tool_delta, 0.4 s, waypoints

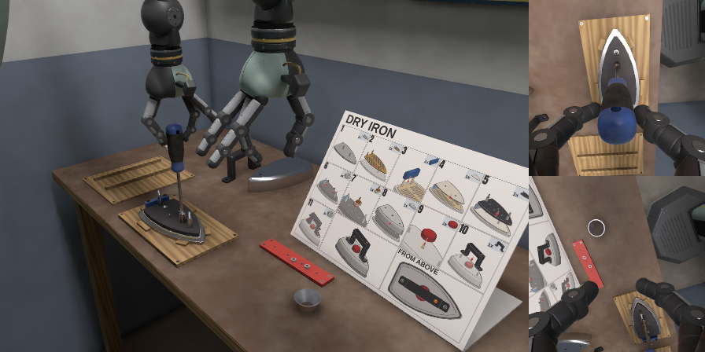R 12 247 610, 0 100 0, -90 0 -44, 36, tips 0 -28 145, 23 102 130, 0 26 146, -23 102 129. L -186 313 856, 0 100 0, -84 0 -54, 30, tips 0 25 145, 23 -102 129, 0 -23 147, -23 -102 129. Base. Camera 550, 0 43 90, 100 1 0

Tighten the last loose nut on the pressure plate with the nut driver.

R500500500500500500501t500499500i500501500m500500500r500501499 L500500500500500502481t500473488i500508506m500540477r500506505 B500500500
